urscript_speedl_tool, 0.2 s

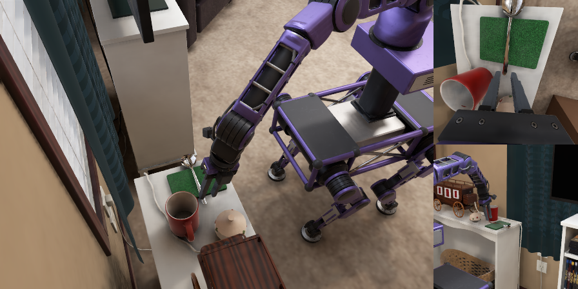R -19 781 490, -25 97 -3, 90 24 36, 23. Camera 825, 0 76 64, 100 0 0

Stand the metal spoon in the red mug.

speedl(in_tool([0.007, -0.007, 0.070, -0.06, -0.14, 0.07]), a=5)
rq_move(182)
